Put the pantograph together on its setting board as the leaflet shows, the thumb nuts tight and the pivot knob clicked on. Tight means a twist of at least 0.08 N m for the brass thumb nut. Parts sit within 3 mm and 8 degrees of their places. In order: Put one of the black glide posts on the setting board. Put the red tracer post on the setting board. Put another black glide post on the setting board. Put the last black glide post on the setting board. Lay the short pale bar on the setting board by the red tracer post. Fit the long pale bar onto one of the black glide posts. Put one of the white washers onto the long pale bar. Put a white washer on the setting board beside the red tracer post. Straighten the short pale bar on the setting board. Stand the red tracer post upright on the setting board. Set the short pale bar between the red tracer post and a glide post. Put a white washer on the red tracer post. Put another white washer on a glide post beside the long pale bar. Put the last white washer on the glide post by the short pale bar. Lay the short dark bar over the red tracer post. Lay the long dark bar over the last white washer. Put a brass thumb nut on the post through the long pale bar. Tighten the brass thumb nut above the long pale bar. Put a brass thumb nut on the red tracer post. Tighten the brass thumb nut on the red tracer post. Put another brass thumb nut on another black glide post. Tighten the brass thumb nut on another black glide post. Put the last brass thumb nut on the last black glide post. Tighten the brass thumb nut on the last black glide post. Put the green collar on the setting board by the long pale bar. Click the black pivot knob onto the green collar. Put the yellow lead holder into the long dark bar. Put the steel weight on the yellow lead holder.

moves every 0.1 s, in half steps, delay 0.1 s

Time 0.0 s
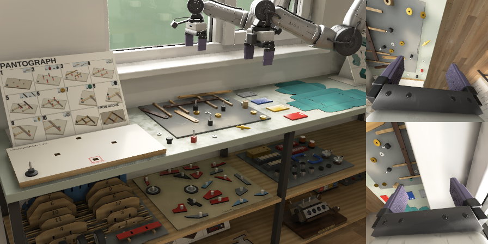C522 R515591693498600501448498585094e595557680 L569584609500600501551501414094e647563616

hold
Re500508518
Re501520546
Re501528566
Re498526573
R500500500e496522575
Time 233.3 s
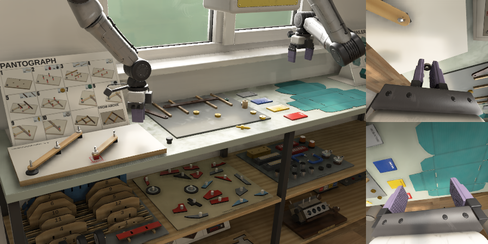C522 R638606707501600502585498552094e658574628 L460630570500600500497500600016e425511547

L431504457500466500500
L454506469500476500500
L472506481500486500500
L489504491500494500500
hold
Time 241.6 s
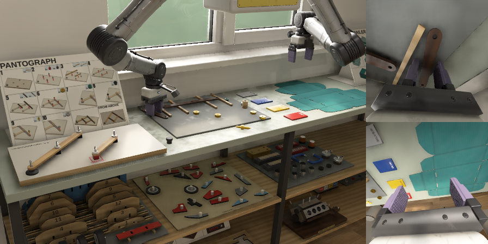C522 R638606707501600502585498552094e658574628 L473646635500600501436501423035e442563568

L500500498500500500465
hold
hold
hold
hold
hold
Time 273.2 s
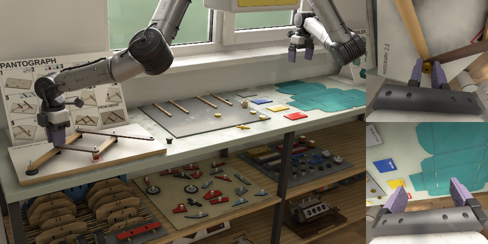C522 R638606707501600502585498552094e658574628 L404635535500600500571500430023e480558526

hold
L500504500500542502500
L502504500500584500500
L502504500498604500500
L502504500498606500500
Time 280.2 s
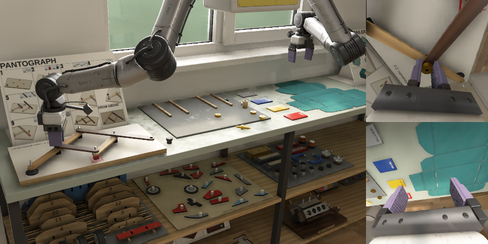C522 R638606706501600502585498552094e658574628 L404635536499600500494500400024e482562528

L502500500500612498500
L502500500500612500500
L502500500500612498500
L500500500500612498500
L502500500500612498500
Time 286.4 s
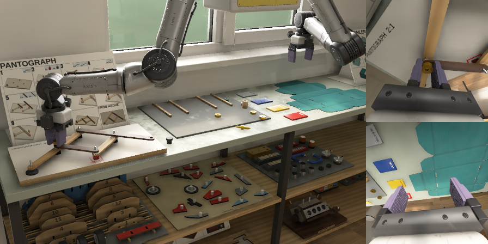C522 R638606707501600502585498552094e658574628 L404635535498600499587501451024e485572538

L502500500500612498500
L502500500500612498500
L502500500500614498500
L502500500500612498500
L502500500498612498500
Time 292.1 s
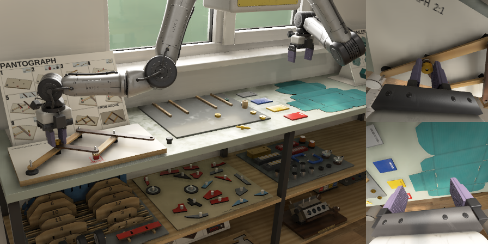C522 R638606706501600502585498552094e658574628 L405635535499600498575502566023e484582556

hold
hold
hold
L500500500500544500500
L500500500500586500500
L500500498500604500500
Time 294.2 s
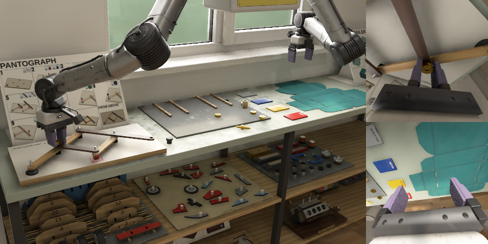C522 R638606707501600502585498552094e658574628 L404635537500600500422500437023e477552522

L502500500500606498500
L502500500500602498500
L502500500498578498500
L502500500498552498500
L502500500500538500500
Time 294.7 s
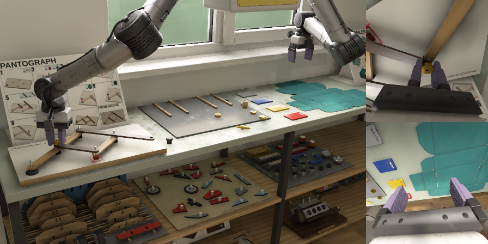C522 R638606707501600502585498552094e658574628 L405635537501600499400501509023e472545519

L502502498500536500500
L502502498500536498500
L502500498500536498500
L502500498500536500500
L502500498498536500500
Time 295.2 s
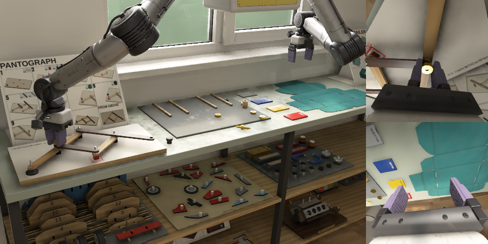C522 R638606707501600502585498552094e658574628 L405635537500600500409501541023e470543519

L502500498498536498500
L500500498498536498500
L500500496500536498500
L502498496500534500500
L502498498498526500500
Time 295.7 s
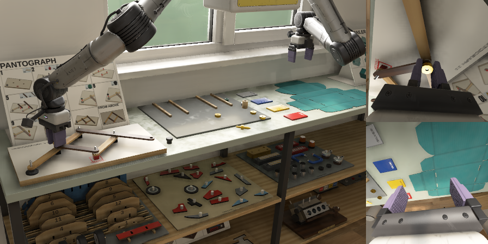C522 R638606707501600502585498552094e658574628 L405635537501600500426501567023e468540518

L500498498498518500500
L500498498498514498500
L500498498498514500500
L500498498498512500500
L500498498500512500500
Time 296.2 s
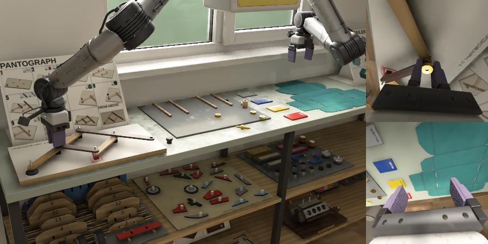C522 R638606707501600502585498552094e658574628 L405635537500600499436501577023e467539518

L500500498500500500500
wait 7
L500500500500500500515
L500500500500500500511
hold
hold
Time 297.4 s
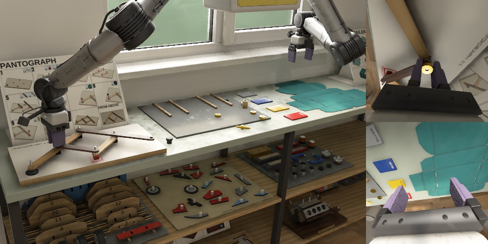C522 R638606707501600502585498552094e657574628 L405635537500600499435501576023e467540518

hold
hold
hold
hold
L500492500e506500497
L502480500e517504494
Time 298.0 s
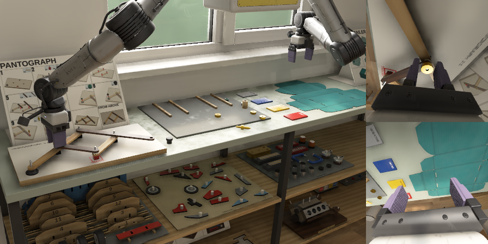C522 R638606707501600502585498552094e658574628 L405635537500600499436501577034e468539518

L504476502e523504491
L509482505e523508493
L520486514500502500500e534516494
L539486528e554526494
L563486543500502500503e578544498
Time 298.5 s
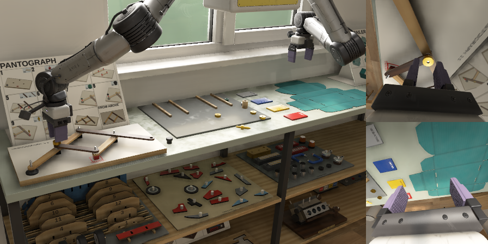C522 R637606706501600502585498552094e657574628 L408630539500600499436501577034e476543516

L583486557500502500500e591546500
L598490566500504500500e599548507
L604496569e593536508
L606502571500504500500e581524507
L605504573e569514507
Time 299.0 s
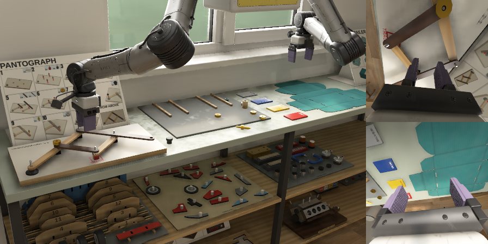C522 R638606707501600502585498552094e658574628 L431628554500600499438501579037e500553517

L605502573500504498500e565514509
L607500575e564516513
L607500575502504500500e564516517
L605500577502504500500e565518521
L603502577e563520527
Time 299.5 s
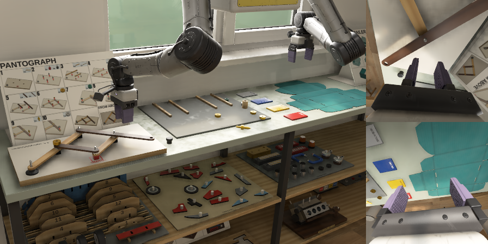C522 R638606707501600502585498552094e658574628 L459628573500600499441501581037e517557521

L603504575500504500500e564520533
L605504573e566518535
L604502571500504498500e568516537
L605500573502504498500e569514541
L605500577502504500500e561510540
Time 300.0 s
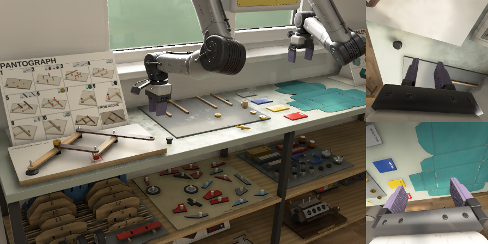C522 R638606706501600502585498552094e657574628 L486628593500600498444501583037e535561530

L607498577500504500500e554510538
L605494575500504500500e559508544
L605496573e564504549
L602500571500504498500
L600510570e526510537
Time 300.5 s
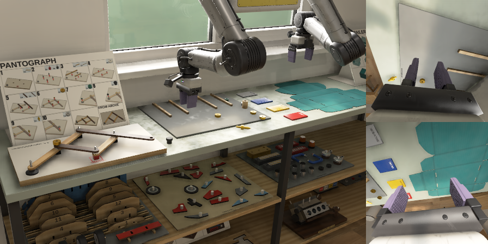C522 R638606707501600502585498552094e658574628 L514627612500600499446501584037e550563542

L596520568502504500500e501522530
L585530561e479532524
L574536552500502500500e477534529
L554534538500502498500e479530526
L535526524e482522516
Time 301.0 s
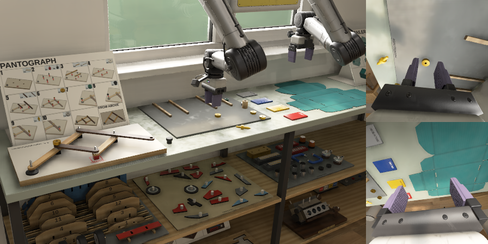C522 R638606707501600502585498552094e657574628 L537634628499600499449501586037e548570550

L517516510e485514508
L506506501500500500500
L500502500
hold
hold
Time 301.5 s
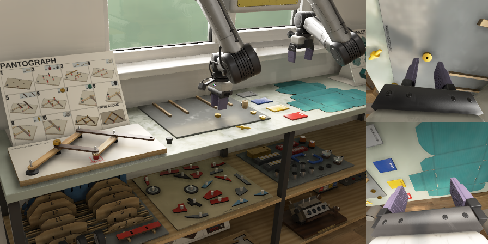C522 R638606707501600502585498552094e658574628 L540637631500600499449501586037e546572551

hold
L498504498
L498510498
L496522496
L496532496502500500500
L498534496
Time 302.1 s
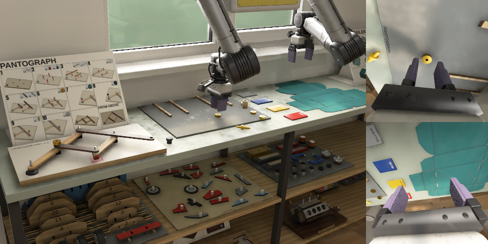C522 R638606707501600502585498552094e658574628 L539640630500600499449501586037e544573551

L500528496
L502520498
L500512500
L500504500
hold
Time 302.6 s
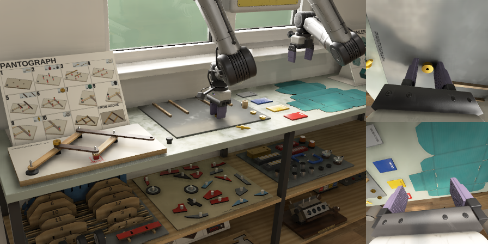C522 R638606707501600502585498552094e658574628 L539646630500600500449500586037e543574552

L500500500500500500463
L500500500
hold
hold
hold
hold
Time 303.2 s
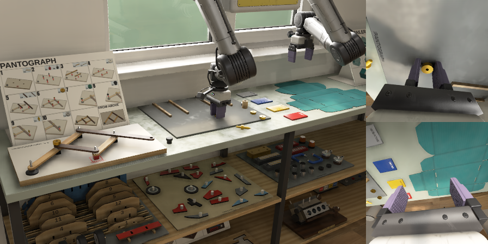C522 R638606707501600502585498552094e658574628 L539646630500600500449500586024e543574551

hold
hold
L498494496
L493484493500502500500
L482470480500504500500
L468456467500506500500
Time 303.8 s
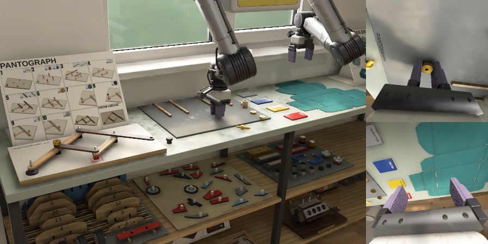C522 R638606707501600502585498552094e658574628 L538643629500600500450500586024e542573549

L450444449500506500500
L437438434498508500500e460468432
L426448428498510500500e448466427
L421462424500512500500e436462427
L419478418500514500500e423456424
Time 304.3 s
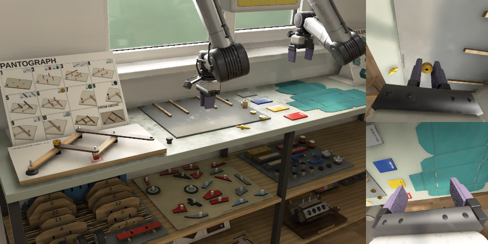C522 R638606707501600502585498552094e657574628 L523630613500600499456500590024e530565532

L416486411500514500500e415444423
L412494411500512500500
L410498413500512500500
L408502413498514500500e405426444
L412502415498514502500e414424453
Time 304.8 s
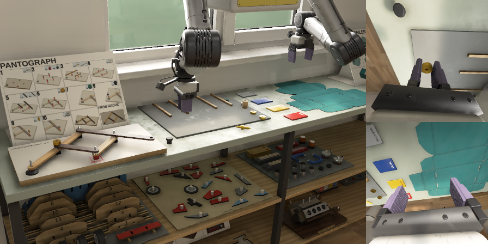C522 R638606707501600502585498552094e658574628 L498627588500600499469501595024e506548514

L441502440500508502500e442442470
L470500469500504500500e468468485
L486498485500502500500e485482494
L486500485500502500500e487486495
L483500488500502500500e522496496
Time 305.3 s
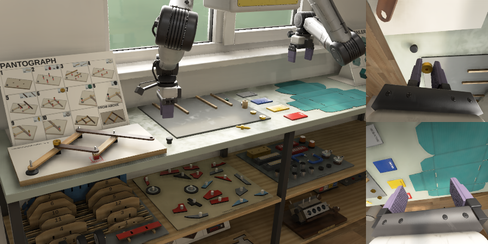C522 R638606707501600502585498552094e657574628 L489627579500600499473501596024e497538509

L481498490500502502500e608522508
L488498485500502500500e670536526
L494500481e634526526
L490498481500502500500e560508514
L480496482498504502500e512498501
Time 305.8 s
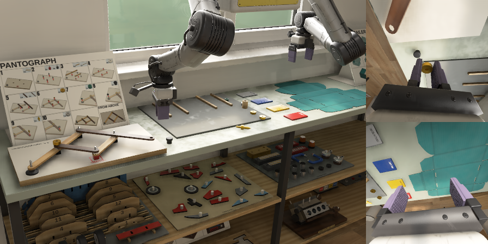C522 R638605707501600502585498552094e658574628 L486627575500600500475500597024e522543512

L482498484e495492494
L477500474500504500500e495490494
L452500449500508500500e510492499
L425500424500512500500e508494499
L410502413500512500500e487492493
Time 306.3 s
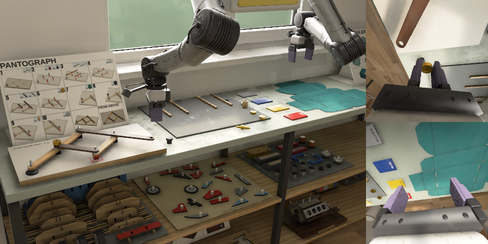C522 R638606707501600502585498552094e658574628 L477627566500600499480501598024e523541511

L406504414500512500500e465492490
L404502414498514500500e470504497
L407500418498514502500e483526510
L415498421500512502500e475520507
L422502426500512500500e455502497
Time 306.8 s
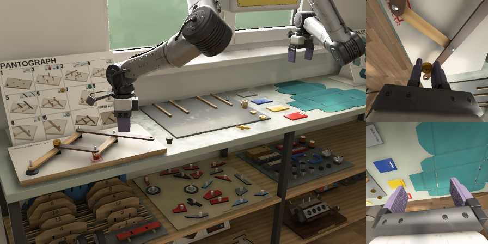C522 R638606706501600502585498552094e658574628 L452627544500600499492501600024e515543511

L428504431498510500500e445492492
L442508446498508500500e451494495
L464512464500506500500e468500499
L482512480
L493506493
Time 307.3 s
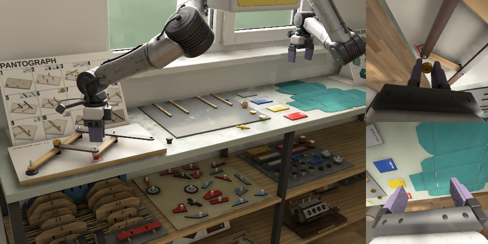C522 R638606707501600502585498552094e657574628 L438629529500600499499501600024e505542510

L498500498
hold
hold
L498502500
L494506499
L492510499
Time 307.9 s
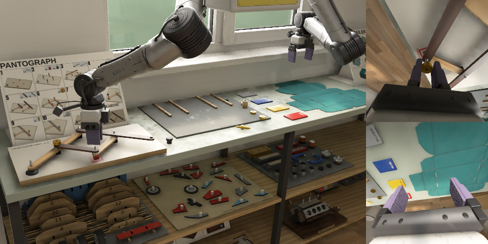C522 R638606707501600502585498552094e657574628 L436630529500600499499501600024e504543511

L496510500
L502510500
L504510502
L504510502
L502508500
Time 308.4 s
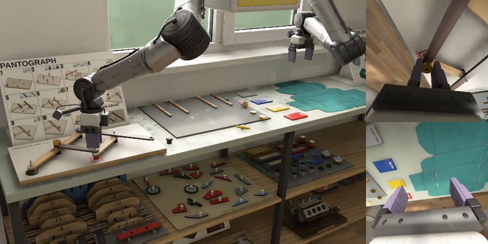C522 R638606707501600502585498552094e657574628 L436633529500600499499501600024e503544512

L500506500
L500506500
L500506500
L500506500
L500504500
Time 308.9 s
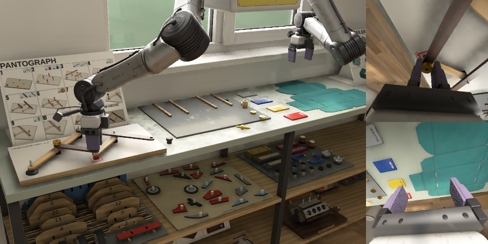C522 R638606706501600502585498552094e657574628 L436634529500600499499501600024e503545512

hold
hold
L500500500
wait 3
L500500500500500500514
L500500500500500500508
hold
hold
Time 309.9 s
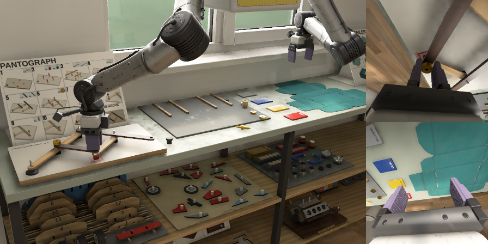C522 R638606707501600502585498552094e657574628 L436634529500600499499501600033e503545512

L500502500500484500500
L502504500500444500500
L502504500500408500500e531546529
L502504500498392500500
L502502500498390500500
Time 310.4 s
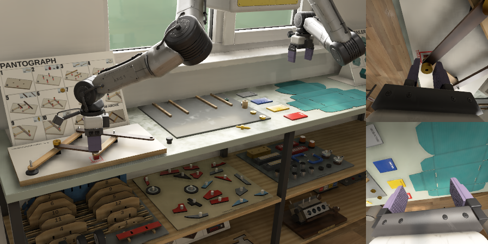C522 R638606706501600502585498552094e657574628 L436635529500600499455501589032e508552517

L500500498500390500500e529554543
L500500498500390500500
L502502502500388500500
L500500502498390500500e518550552
L500500500498390500500
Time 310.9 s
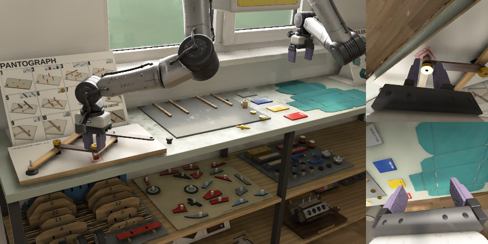C522 R638606707501600502585498552094e657574628 L436635529501600500400501510032e515566529

L500500500500390500500
L500500500500390500500e504548558
L500500500498390498500
L500500502498390498500
L498498502498390500500e491540567
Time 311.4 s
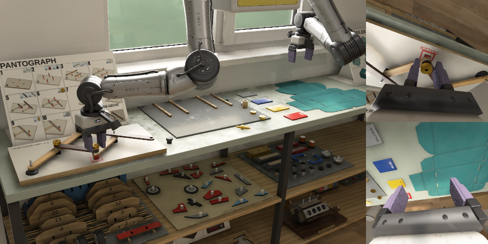C522 R638606707501600502585498552094e658574628 L436635529502600500438501421032e515577544

L500500500500392500500
L500500502500392500500
L500502500498390500500e478534571
L498500500498390500500
L498500500500390500500
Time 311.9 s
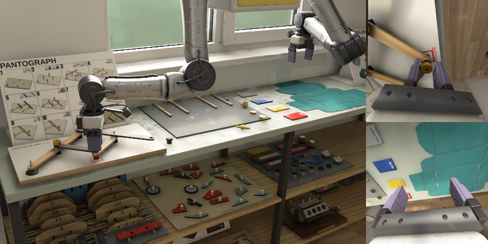C522 R638606706501600502585498552094e657574628 L435635528500600501533501405032e510587562

L500500498500390500500
L502500498498390498500
L500500500498392498500
L498500500498392500500
L498502500498390500500
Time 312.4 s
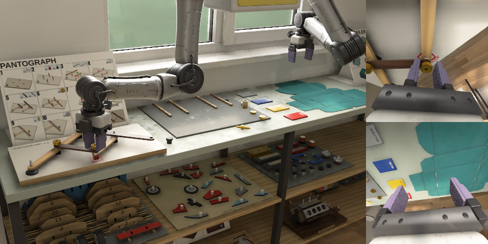C522 R638606707501600502585498552094e657574628 L436634528500600501597500476032e500591579

L500500502500390500500
L500498502500390500500
L498498500498392500500
L498500500498408498468
L498500500498448498500
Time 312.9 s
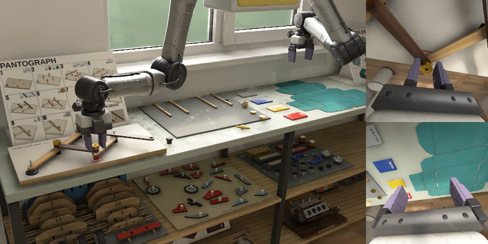C522 R638606707501600502585498552094e657574628 L437635528499600500573501568032e485590594

hold
hold
hold
hold
L500500500500516500500
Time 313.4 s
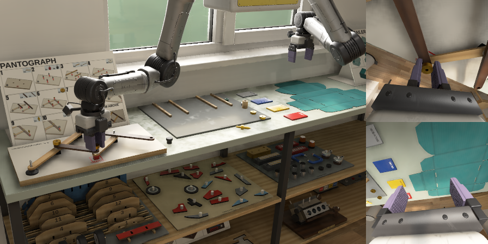C522 R638606707501600502585498552094e657574628 L437635528500600499563501578024e484590595

L500500500500558500500
L500500500502594500500
L500500500502608502500
L498500500502610502500
L498500500500610500500
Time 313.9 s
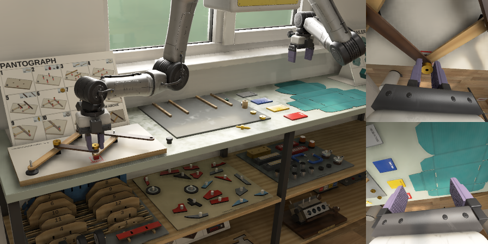C522 R638606707501600502585498552094e657574628 L436635528500600500597500522024e496591584

L498500500500610500500
L498500500502610500500
L500500500502610500500
L500500500502610502500
L500500500502610502500e533480436
